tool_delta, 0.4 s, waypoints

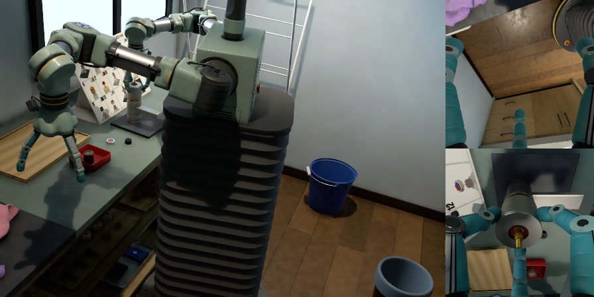R -265 822 1856, 0 100 0, 55 -1 -84, 50, tips 0 -34 146, 28 15 145, -28 17 146. L -314 649 988, 0 100 0, 15 0 99, 142, tips 0 82 147, 71 -41 147, -71 -41 147. Base. Camera 1786, 6 50 87, 99 -11 0

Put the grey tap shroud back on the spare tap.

R501500497500500500485t499530487i465479478m537477477 L499500500 B500500500
